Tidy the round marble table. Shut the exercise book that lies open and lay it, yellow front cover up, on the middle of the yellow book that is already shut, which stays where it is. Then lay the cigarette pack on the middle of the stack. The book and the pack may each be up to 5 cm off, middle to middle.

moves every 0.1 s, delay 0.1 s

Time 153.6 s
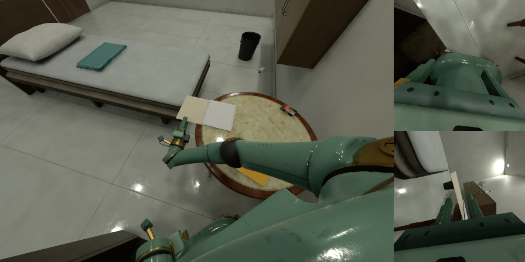C558 R486642357523500597500400500028e529597291 L476657227500600500588500547110e443605162

R504501513
R502501506
hold
hold
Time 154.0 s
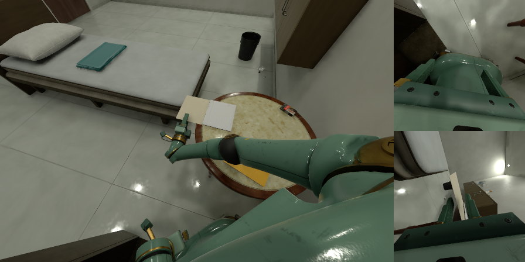C558 R487642361523500597500400500028e529596292 L476657227500600500588500547110e443605162

R500500499500500500472
hold
hold
hold
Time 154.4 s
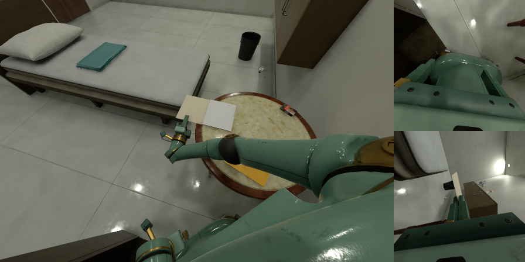C558 R487642361523500597500400500000e529596292 L476657227500600500588500547110e443605162

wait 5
R500499500
hold
R500499499
hold
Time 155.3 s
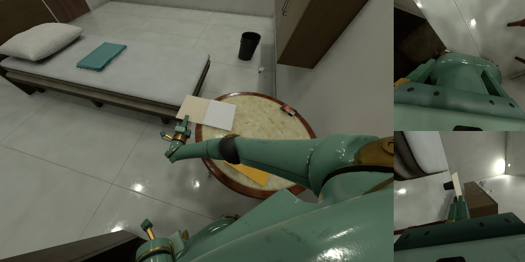C558 R487642361523500597501400500000e529596292 L476657227500600500588500547110e443605162

R501499499
R501497498501501501500
R500495498502501504500
R499491497504501509500
R500488497505501513500
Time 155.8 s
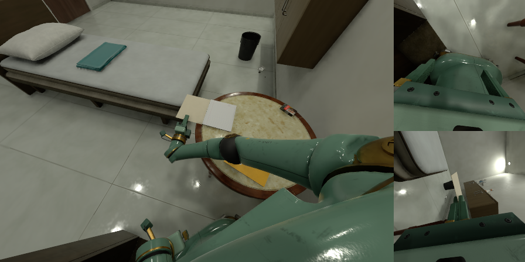C558 R487640361524500597506400498000e530596293 L476657227500600500588500547110e443605162

R499486496506501516500
R498486496506502517500
R498486495507503517500
R498486494507503517500
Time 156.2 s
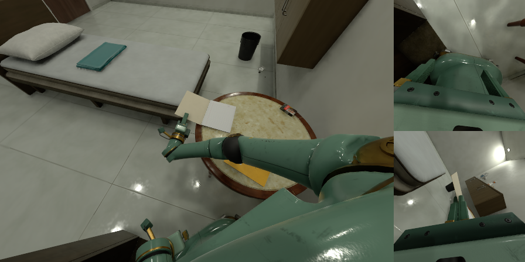C558 R486635360527498596530405490000e532597293 L476657227500600500588500547110e443605162

R498486492507504517500
R498487492507504516500
R497488491508504516500
R497488490508505516500
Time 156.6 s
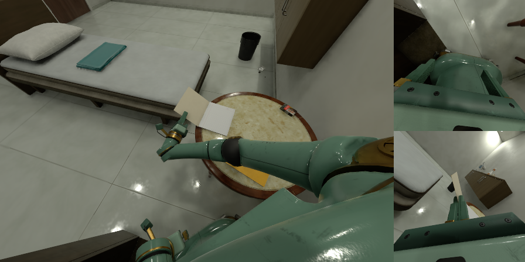C558 R486629357533497594552417479000e530598290 L476657227500600500588500547110e443605162

R498489489508505516500
R498489488508505516500
R499490488508505515500
R499491487509505515500
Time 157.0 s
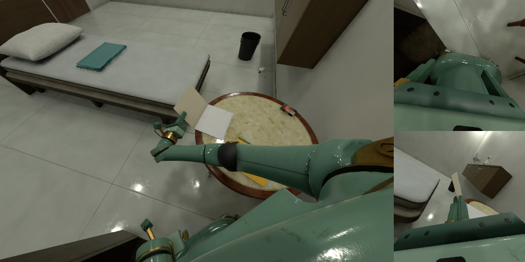C558 R485624353541495591568435466000e527599286 L476657227500600500588500547110e443605162

R500492487509505515500
R500493486510505515500
R500493486510505515500
R501495485510504515500
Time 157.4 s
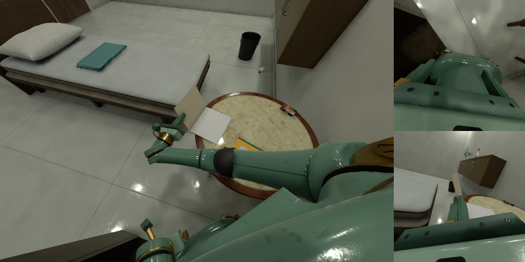C558 R485621347549494587578458453000e523600280 L476657227500600500588500547110e443605162

R502495485510504515500
R503496485510504515500
R504497486511503515500e498501493
R505498486511503515500e500502493
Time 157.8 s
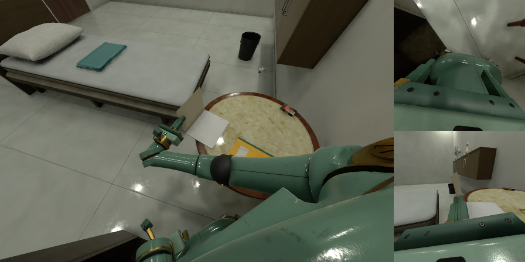C558 R486619341555494583582484444000e522601276 L476657227500600500588500547110e443605162

R507499487511503514500
R508500488511502514500
R509502488511501515500
R510503489512501515514
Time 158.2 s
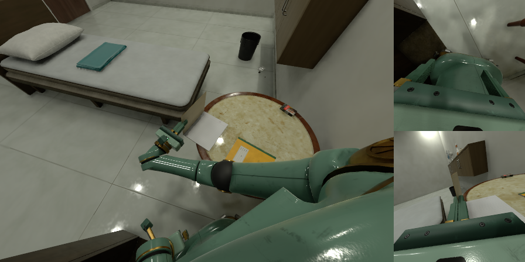C558 R489619336559494580580512441000e523603271 L476657227500600500588500547110e443605162

R511503490512501514508
R511504491511500514500
R511505491510499515509
R511506491510499516512
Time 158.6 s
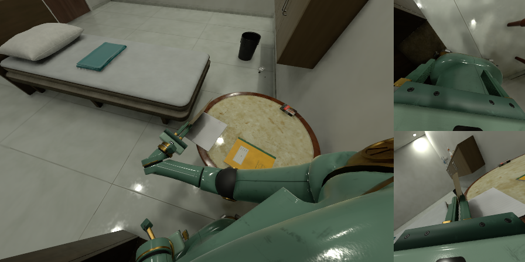C558 R494620333561494579574539445007e527606266 L476657227500600500588500547110e443605162

R511506490509499516500
R511506490508499516500
R512505490507499517500
R513505490506498517500
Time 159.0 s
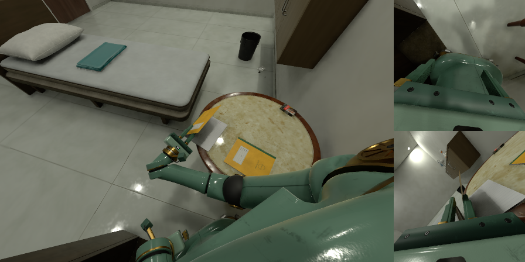C558 R499623329561499579563562453018e533609261 L476657227500600500588500547110e443605162

R513506490504497517500
R512507490504497518504
R512506490504498518500
R512506491504498517513e522504494
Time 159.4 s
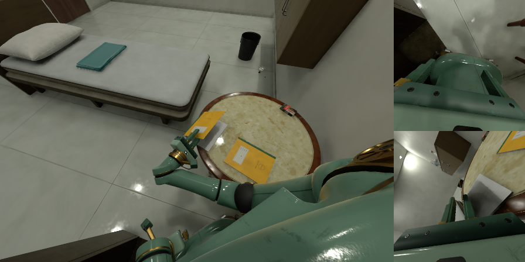C558 R504625325557509582545580460022e542612256 L476657227500600500588500547110e443605162

R510505492504499517500e520503495
R509504493505500517517
R508503494506501517500
R508503495507501517516
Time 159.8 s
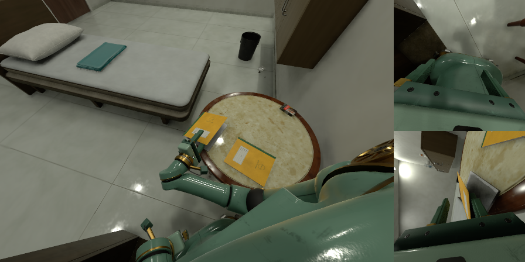C558 R509627322552518583523591466052e549613252 L476657227500600500588500547110e443605162

R507502495507502517500
R506502494507502517510
R503502491506501514500
R498501488505501511500
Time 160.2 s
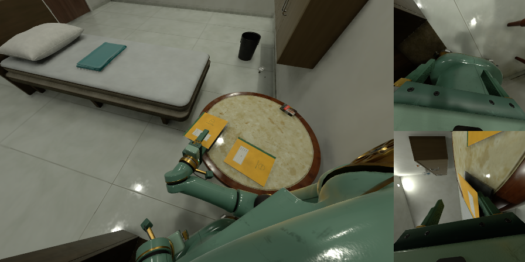C558 R511628320549522584498597476078e553613248 L476657228500600500588500547110e443605162

R488501488503499507500
R478502490502497502491
R468505501503493499500
R462509513504490497496
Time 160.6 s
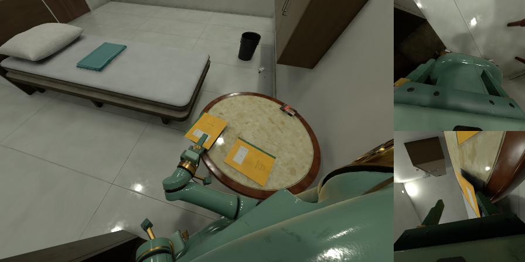C558 R505629316545522587491597480069e548613247 L476657228500600500588500547110e443605162

R461515519505488497500e483498530
R464520518505489498500e483497529
R474519514504492499500
R483516508503495500500
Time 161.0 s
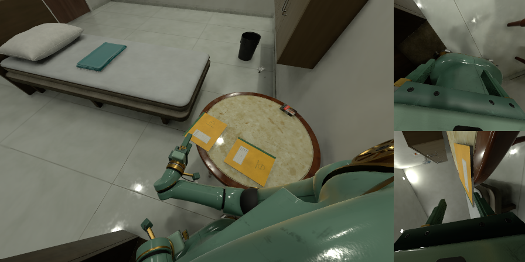C558 R489635323532514594497599487065e540611257 L476657227500600500588500547110e443605162

R492509503502497500500
hold
hold
hold
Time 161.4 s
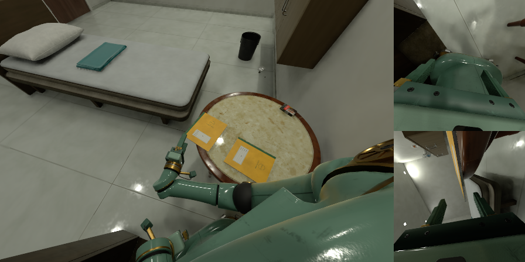C558 R486638324529511595497599489065e538611258 L476657227500600500588500547110e443605162

R501502502500501500495
R502503506502502499483
R504504511504505499500
R507506515505507499489
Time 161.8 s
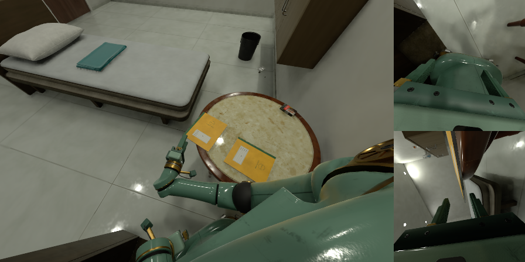C558 R487639326531509595498600491048e536610260 L476657227500600500588500547110e443605162

R508507516505507498500
R508507516505507498496
R506505512503506499500
R504503507502504499500
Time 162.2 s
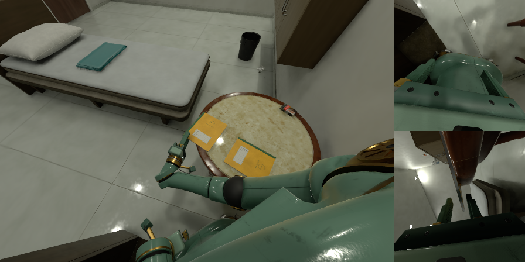C558 R491642333541501591500600499033e528607264 L476657227500600500588500547110e443605162

hold
hold
hold
R500501500500500500468
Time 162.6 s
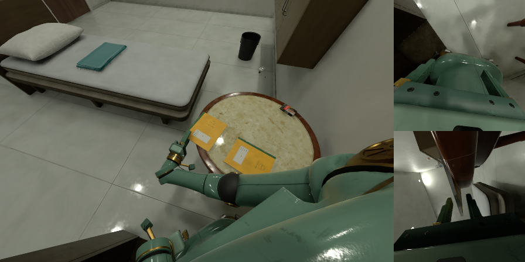C558 R491642335543500590500600500033e527606264 L476657227500600500588500547110e443605162

hold
hold
hold
hold
hold
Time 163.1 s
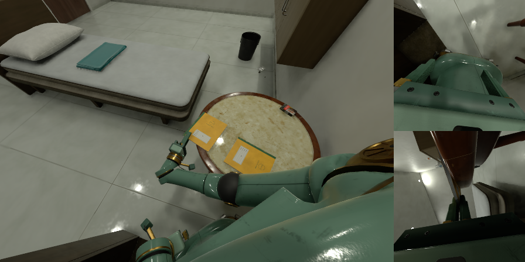C558 R491642335543500590500600499005e527606265 L476657227500600500588500547110e443605162

hold
R500495499500500501500
R502488498499501502500
R507479496498502502500
R513474492497504503500
R523473486497506504500
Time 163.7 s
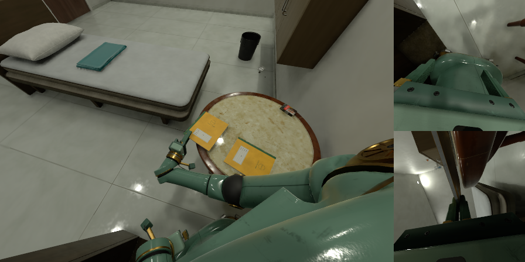C558 R493636334545505589497600496005e534609261 L476657227500600500588500547110e443605162

R532474481498509504500
R538475478498511504500e525507480
R541477476498511504500e524505479
R542481475497511504500e524503476
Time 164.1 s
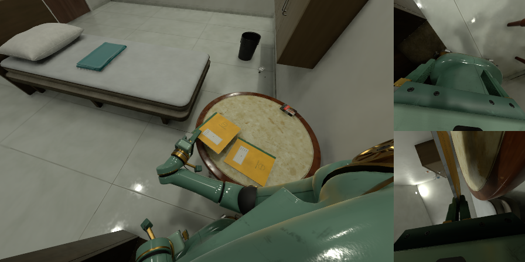C558 R507625326555514582488599491005e546612252 L476657227500600500588500547110e443605162

R543485475496510505500
R544491475495508505500
R544497475494507506500
R542501477494506506500
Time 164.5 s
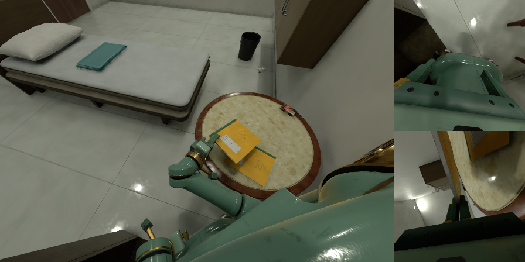C558 R526620316563525574478597486005e557612239 L476657227500600500588500547110e443605162

R538502479494504505500
R529503484495503503500
R519502489497503502500e515496493
R509501494e508499499
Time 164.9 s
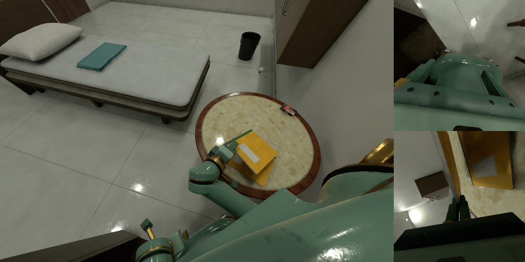C558 R541621308564536568470593479005e566610232 L476657228500600500588500547110e443605162

hold
hold
hold
R500503499
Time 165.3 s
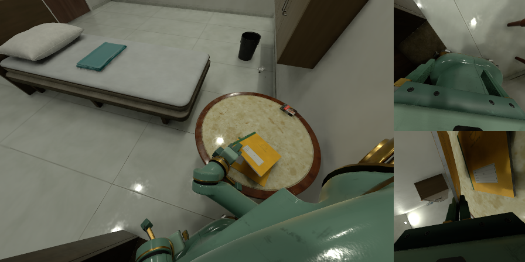C558 R542621307565537567469593479005e567610231 L476657227500600500588500547110e443605162

R500507499
R501510499
R502512499
R502511499
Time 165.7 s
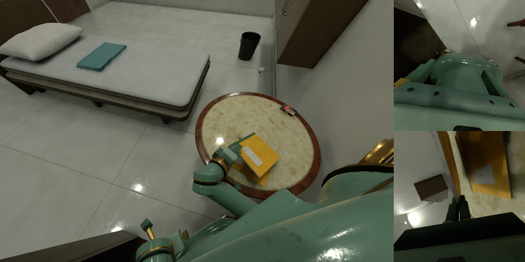C558 R543624307565537567469593479005e568609231 L476657227500600500588500547110e443605162

R501508500500499500531
hold
R500501499
hold
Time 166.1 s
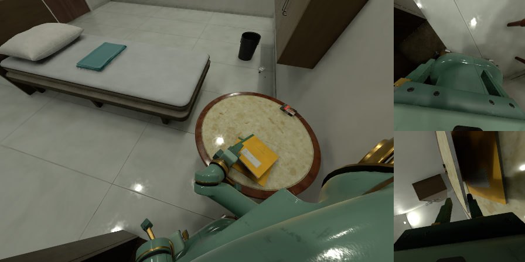C558 R543627307564537567469593479036e569609231 L476657227500600500588500547110e443605162

hold
hold
R499503499498499500500
R498506499496497501500
R497510500493495503500
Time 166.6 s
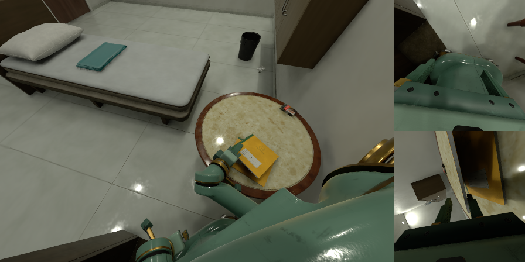C558 R543628307563539567469592475036e569609231 L476657227500600500588500547110e443605162

R496514500490493504500
R494515497490492504500
R492513493491493504500
R489508487494495503500
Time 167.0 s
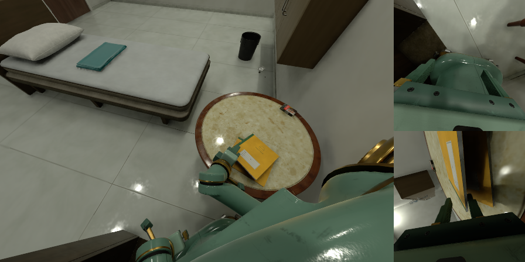C558 R540633306553552567468586460036e573609231 L476657227500600500588500547110e443605162

R487503483497497501500
R486496481e494499493
R487491482
R490490487
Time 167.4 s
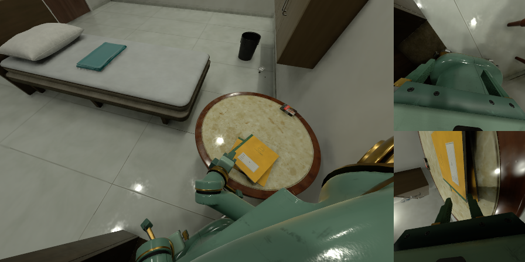C558 R535632299551554567468584456036e570608227 L476657227500600500588500547110e443605162

R494491492
R497495496
hold
hold
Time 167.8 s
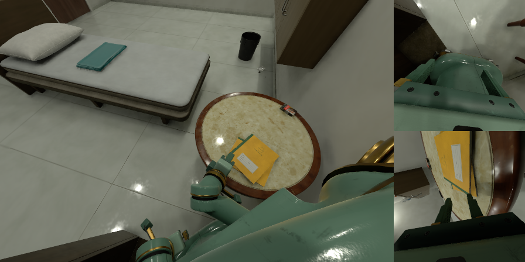C558 R533630297551554567468584456036e568607226 L476657227500600500588500547110e443605162

hold
R500500499
R501500500500500501503
R506500504499500501500
R512500510499500502505
R522499520498500504500
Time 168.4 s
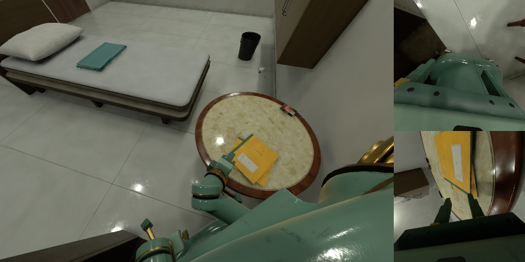C558 R535629299550555566467583456044e571607227 L476657227500600500588500547110e443605162

R531498527497500505507e527499518
R536497532497500506500e531498521
R539496534497500507507e531496520
R539496535496500507500e530494520
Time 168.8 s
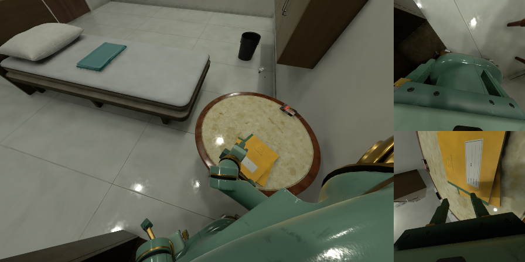C558 R549629311545562564460578452058e583607234 L476657227500600500588500547110e443605162

R539496535496500507506e529492521
R539496535497500507500e529491521
R539496535497500507505e529490521
R540497534495500507500e526489523
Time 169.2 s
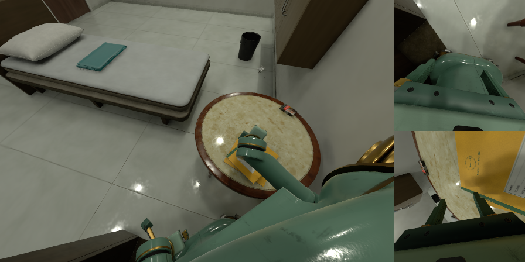C558 R566627327538570560452571448069e594603242 L476657227500600500588500547110e443605162

R540498533493501507500e523489525
R541500532491502508500
R541501531489504510503
R541502529487504511500
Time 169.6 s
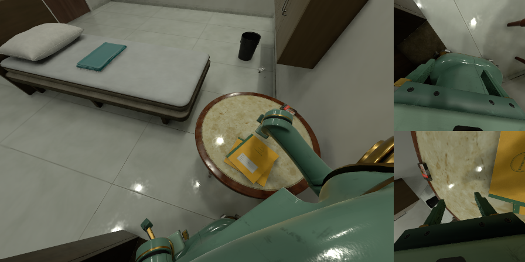C558 R584627341530581550443558441072e602599253 L476657228500600500588500547110e443605162

R541502528486504510500
R541501529486504510500
R541501529485505511500
R541501528485505511500
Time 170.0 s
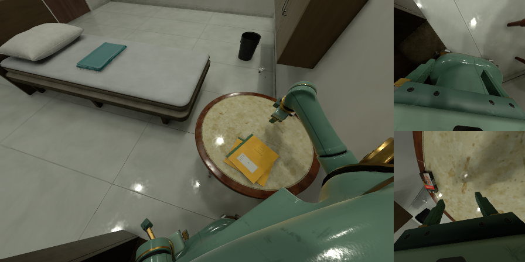C558 R602628355519593530432535435072e607593271 L476657228500600500588500547110e442605162

R540500528486505510503
R538500527487504510500
R535500524488504509500
R527499517491503506500
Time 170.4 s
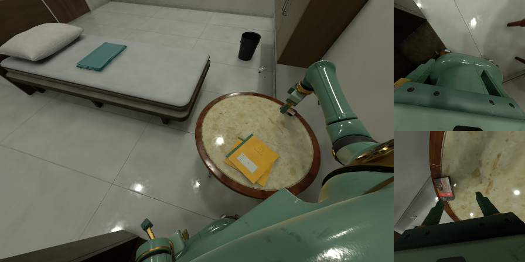C558 R619629367504600509424508435075e608579293 L476657227500600500588500547110e442605162

R518499509495502504500
R508499503498501501500
hold
R499500498
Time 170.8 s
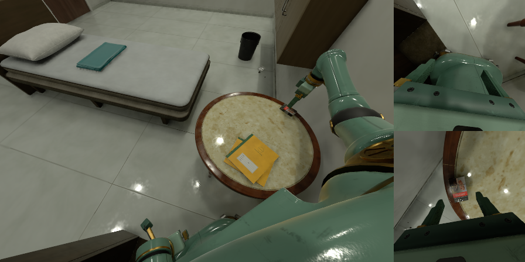C558 R625629372498600501422499437075e606574300 L476657227500600500588500547110e442605162

hold
hold
hold
hold
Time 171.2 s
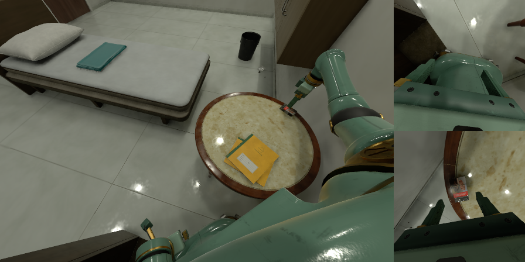C558 R626629372499600501422500437075e606574300 L476657227500600500588500547110e443605162

R498499497
hold
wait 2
R499504497
R499510497500500500497
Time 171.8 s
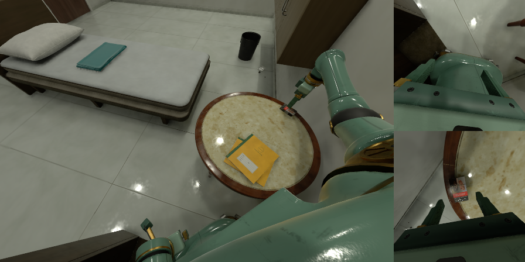C558 R625629372499600501422500437075e606574300 L476657227500600500588500547110e443605162

R499517497500501500500
R499520497500501500496
R499521496500501500500
R499519497
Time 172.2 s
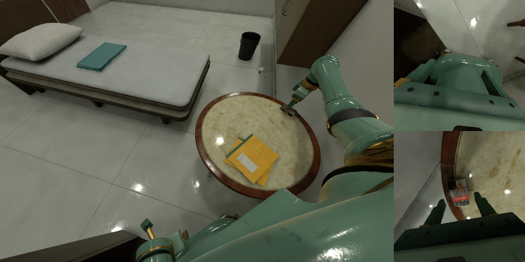C558 R625637371498600501422499438068e604576301 L476657227500600500588500547110e442605162

R499513497
R499507497
R499503497
R499500498501500500497
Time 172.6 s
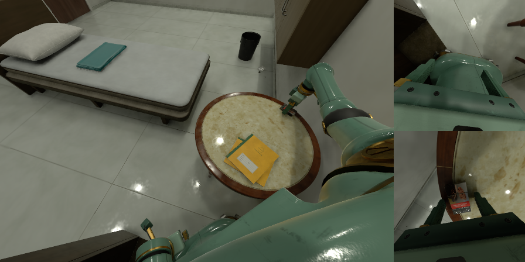C558 R625642371499600501422499438068e603576301 L476657227500600500588500547110e442605162

hold
R499499497500500500472
hold
hold
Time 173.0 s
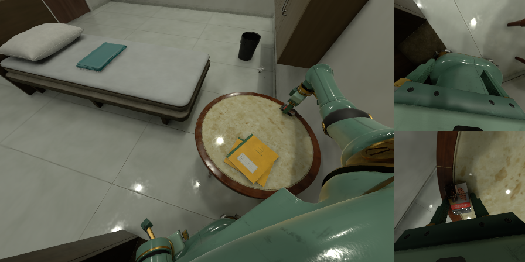C558 R625642371498600501422499438042e603576301 L476657227500600500588500547110e442605162

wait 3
R498492497
R497485497500501499500
R492480494
R483480489
